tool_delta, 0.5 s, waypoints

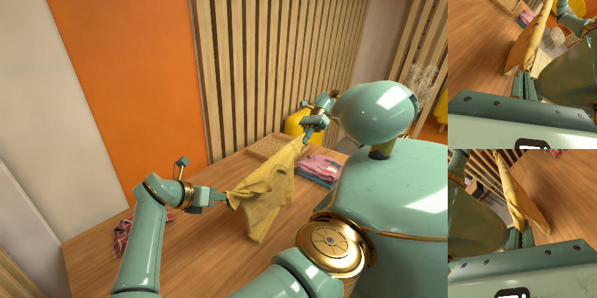R 301 418 758, -58 56 -59, -47 36 80, 4. L -37 420 454, 65 56 50, 74 -36 -56, 2. Base. Camera 1477, -3 50 87, 100 6 0

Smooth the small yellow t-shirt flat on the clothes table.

R486587527494502526499 L488412526506502474498 B500500500
